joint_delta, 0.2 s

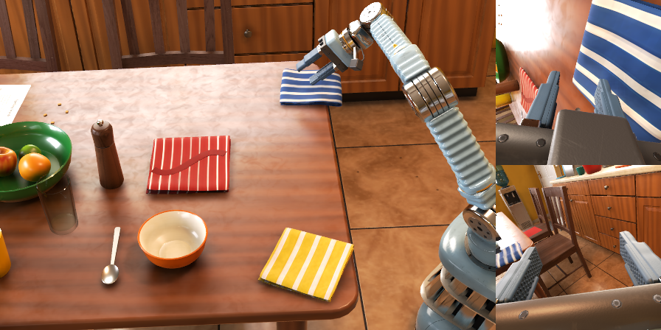R joints 52 -59 4 133 76 61 97, 307 -279 200, 98 18 -7, 18 -98 -8, 94. L joints -8 26 24 82 -79 81 -3, 626 220 64, 54 56 -63, -45 -44 -78, 45. Torso joints 217. Camera -479 1533 1195, 55 -54 -64, -72 -69 -4

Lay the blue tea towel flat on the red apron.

R500500500499500500501500 L438491505581461573605505
